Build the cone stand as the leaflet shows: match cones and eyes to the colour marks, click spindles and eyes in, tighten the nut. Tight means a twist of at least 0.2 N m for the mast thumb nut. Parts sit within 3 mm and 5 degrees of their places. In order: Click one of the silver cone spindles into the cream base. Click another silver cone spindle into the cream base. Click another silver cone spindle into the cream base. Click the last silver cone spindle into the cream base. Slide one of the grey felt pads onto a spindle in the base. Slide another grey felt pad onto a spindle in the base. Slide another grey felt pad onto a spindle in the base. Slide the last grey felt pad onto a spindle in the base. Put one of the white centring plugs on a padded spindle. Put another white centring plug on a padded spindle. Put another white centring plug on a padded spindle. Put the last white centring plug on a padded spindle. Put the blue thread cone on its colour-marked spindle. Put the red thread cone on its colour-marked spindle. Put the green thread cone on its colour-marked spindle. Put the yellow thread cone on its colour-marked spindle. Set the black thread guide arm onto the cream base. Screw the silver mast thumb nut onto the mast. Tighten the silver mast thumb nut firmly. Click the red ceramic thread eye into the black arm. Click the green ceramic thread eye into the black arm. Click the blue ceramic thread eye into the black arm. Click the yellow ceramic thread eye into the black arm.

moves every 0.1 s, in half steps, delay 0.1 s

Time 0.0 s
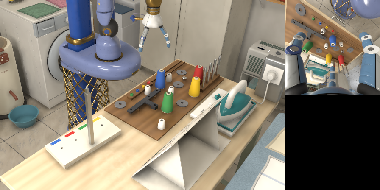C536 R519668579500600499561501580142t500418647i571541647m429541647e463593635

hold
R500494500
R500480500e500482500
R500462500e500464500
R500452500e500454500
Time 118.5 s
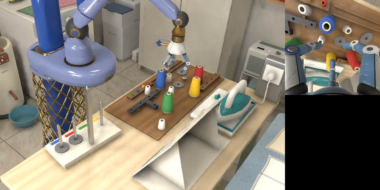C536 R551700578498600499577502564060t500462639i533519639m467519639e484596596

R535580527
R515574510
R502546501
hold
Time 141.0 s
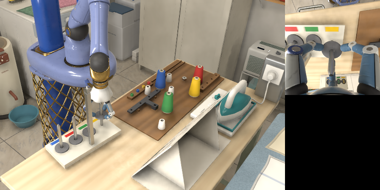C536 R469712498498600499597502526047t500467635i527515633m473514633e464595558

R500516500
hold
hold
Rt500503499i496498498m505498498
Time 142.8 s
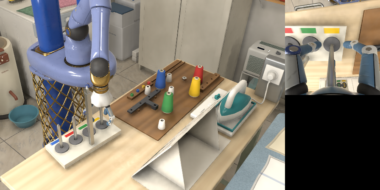C536 R469716498499600499597502526064t500460642i535520642m465520642e465597557

R506480522
R513464548
R521472577
R531492590
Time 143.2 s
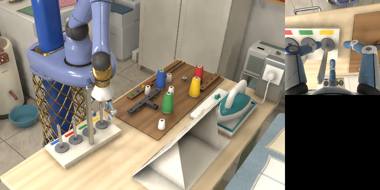C536 R471711505499600498597502526064t500460642i535520642m465520642e464594561

R556500576
R579498546
R591498499
R593500460503500499500e555538481
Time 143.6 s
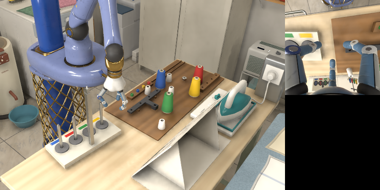C536 R484711518498600498597502526064t500460642i535520642m465520642e465590571

R591502439
R586502435
R576502440
R561502449
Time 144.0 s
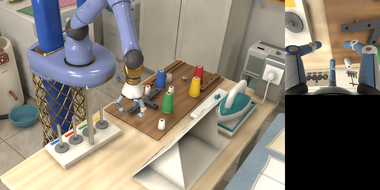C536 R502711506498600500597502526064t500460642i535520642m465520642e476599565

R536502469
R513500488
hold
hold
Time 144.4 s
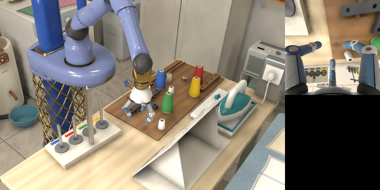C536 R509711500499600500597501526064t500460642i535520642m465520642e481605561

hold
Rt500494503i505503502m495503502
Rt500480507i517510506m483509506
Rt500469506i525515506m475514506
Rt500468502i530518502m470517502
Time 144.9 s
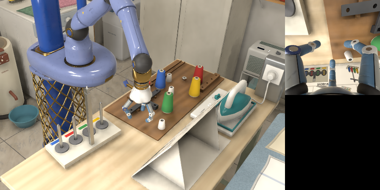C536 R509711500499600499597501526076t500453645i540523645m460523644e480605561

Rt500478499i522513499m478513499
Rm487508498
Rt500493499
hold
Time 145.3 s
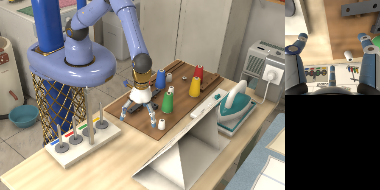C536 R509711500499600499597501526142t500421647i569540647m431540647e480605561

hold
R523480501t500506500i498499500m503498500
R550462505t500513500i493496500m508495500
R583466507i490494500m511494500
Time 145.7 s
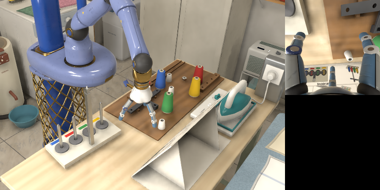C536 R510710500499600499597501526142t500418647i570541647m430541647e481605561

R598486507t500510500i491495500m510494500
R588514505t500506500i491495500m510494500
R561530505t500506500i491495500m510494500
R531524504t500505500i491495500m510494500
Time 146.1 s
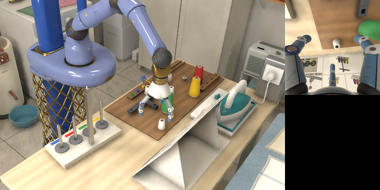C536 R528707502498600500597502526119t500433647i559534647m442533647e487611562

Rt500506500i491495500m510494500
Rt500506500i491495500m510494500
Rt500507500i491494500m510494500
Rt500508500i491494500m510494500
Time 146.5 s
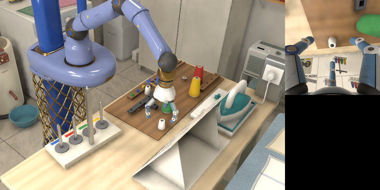C536 R532710502499600499597501526100t500438647i550529647m453527647e490614561

Rt500508500i490494500m510494500
Rt500509500i490494500m511494500
Rt500508500i489494500m511494500
Rt500510500i489494500m509495500
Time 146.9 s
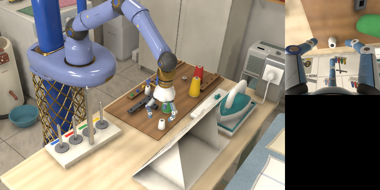C536 R532710502499600499597501526073t500449647i538521647m465520647e490614561

Rt500512500i493496500m505497500
Rt500512500i494497500m503498500
Rt500513500
Rt500503499i494496498m505497499
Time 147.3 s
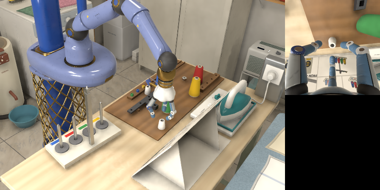C536 R532710502499600499597501526051t500462647i528516647m474515647e490614561

Rt500502500i498499500m501500500
R501504498t500503500
R501518498t500504500
R501534496
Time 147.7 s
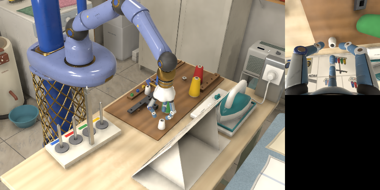C536 R532710502499600499597501526043t500468647i524514647m476514647e490614561

R501544498e517522496
R501544498
R502534501
R500520500
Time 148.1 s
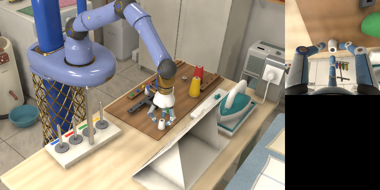C536 R533718502499600500597501526042t500471647i525514647m475514647e492619560

R500508500
hold
R500500500
Rt500504500i496497500m503498500
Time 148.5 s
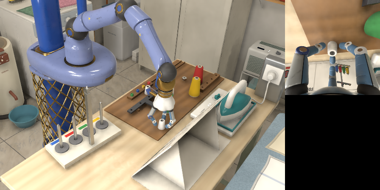C536 R533721501499600499597501526042t500471647i525514647m475514647e493620559

Rt500505500i495497500m504497500
Rt500505500i495497500m504497500
Rt500505500i494497500m505497500
Rt500505500i494497500m505497500
Rt500505500i494497499m505497500
